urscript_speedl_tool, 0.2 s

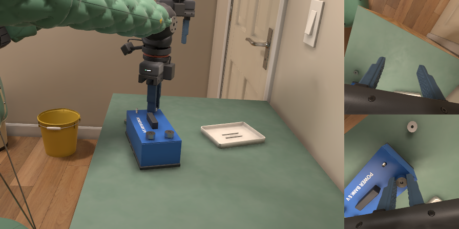R -25 331 869, 0 100 1, 27 -1 96, 20. L 17 214 1151, -1 100 0, 96 1 28, 60. Camera 416, 3 38 93, 100 -7 0

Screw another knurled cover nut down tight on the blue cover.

speedl(in_tool([0.000, 0.000, -0.004, -0.04, 0.01, 2.00]), a=5) # right
rq_move(223) # right
speedl(in_tool([0.000, 0.000, 0.000, 0.00, 0.00, 0.00]), a=5) # left
rq_move(116) # left
